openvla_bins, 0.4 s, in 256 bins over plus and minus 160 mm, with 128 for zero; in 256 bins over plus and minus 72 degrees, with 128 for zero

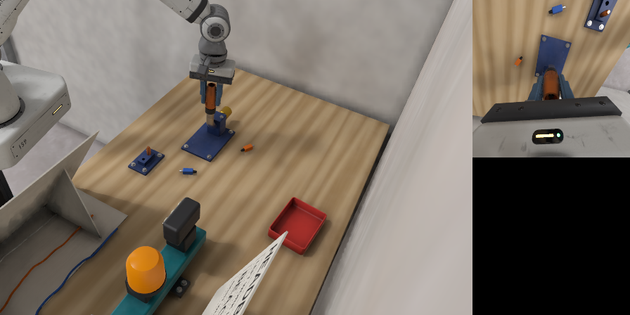R -69 -159 1146, -8 71 70, -98 -17 6, 29. Base. Camera 852, 8 -71 -70

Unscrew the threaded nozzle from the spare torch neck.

128 128 128 135 65 65 0 128 128 128
